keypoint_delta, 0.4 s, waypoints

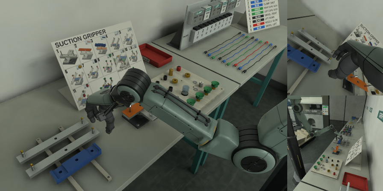R -110 562 544, -2 100 4, -71 -4 70, 53, tips 20 19 149, 31 91 150, 8 91 150, -14 48 80. Base. Camera 669, 4 62 78, 100 -6 0

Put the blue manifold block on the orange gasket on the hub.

R428548413500498494506503488t500502500i500499500m500499500r500501500 B500500500
